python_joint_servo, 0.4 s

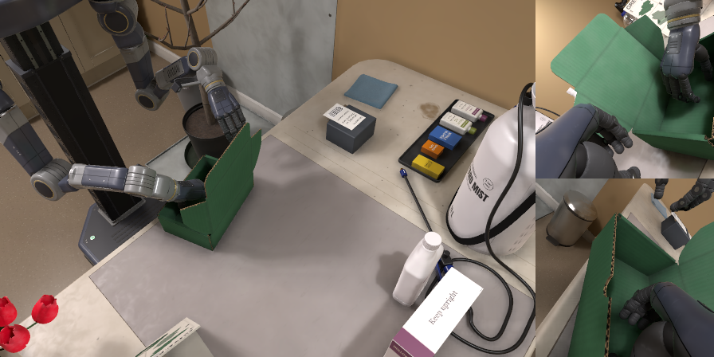R joints -8 34 -19 69 39 -74 -63, 520 47 768, 17 0 -99, 10 100 1, 45, tips 15 18 124, 21 78 125, 4 78 125, -13 78 121, -27 80 109. L joints 52 6 -29 119 37 -78 -44, 464 244 881, 35 0 -94, -83 46 -31, 24, tips 15 -27 125, 21 -66 125, 4 -66 125, -13 -67 122, -27 -70 110. Torso joints 535. Base. Camera 1181 -284 1719, -47 44 -76, 73 68 -6
right.servo_j([-0.137, 0.586, -0.324, 1.209, 0.677, -1.299, -1.105])
right.gripper.move(0.045)
right.move_thumb(0.015, 0.018, 0.124)
right.move_index(0.021, 0.078, 0.125)
right.move_middle(0.004, 0.078, 0.125)
right.move_ring(-0.013, 0.078, 0.121)
right.move_little(-0.027, 0.080, 0.109)
left.servo_j([0.899, 0.109, -0.506, 2.079, 0.639, -1.365, -0.763])
left.gripper.move(0.024)
left.move_thumb(0.015, -0.027, 0.125)
left.move_index(0.021, -0.066, 0.125)
left.move_middle(0.004, -0.066, 0.125)
left.move_ring(-0.013, -0.067, 0.122)
left.move_little(-0.027, -0.070, 0.110)
torso.move(0.535)
base.move(0.000, 0.000, 0.000)

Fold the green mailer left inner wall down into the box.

right.servo_j([-0.143, 0.584, -0.334, 1.179, 0.659, -1.293, -1.108])
right.gripper.move(0.049)
right.move_thumb(0.014, 0.015, 0.125)
right.move_index(0.022, 0.080, 0.126)
right.move_little(-0.028, 0.080, 0.109)
left.servo_j([0.900, 0.085, -0.469, 2.110, 0.551, -1.303, -0.490])
left.move_ring(-0.013, -0.068, 0.122)
